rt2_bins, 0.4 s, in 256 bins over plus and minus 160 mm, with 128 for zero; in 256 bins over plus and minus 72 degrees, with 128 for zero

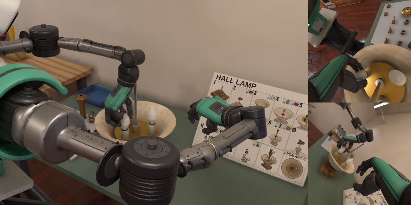R 490 -340 991, 34 47 -81, 0 86 50, 28, tips 15 25 124, 24 68 125, 6 69 125, -10 40 66, -21 39 60. L 433 -74 919, 31 -14 -94, 86 -38 34, 29, tips 20 -25 125, 24 -69 125, 5 -68 124, -10 -42 56, -22 -42 51. Base. Camera -201 -813 1504, 64 61 -47, 69 -72 1

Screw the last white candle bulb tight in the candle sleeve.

0 128 128 128 128 128 128 179 128 128 128 128 128 128 128 128 128 128 128 128 128 128 128 128 129 128 128 129 119 219 125 128 128 128 128 128 127 129 128 128 128 128 128 128 128 128 128 128
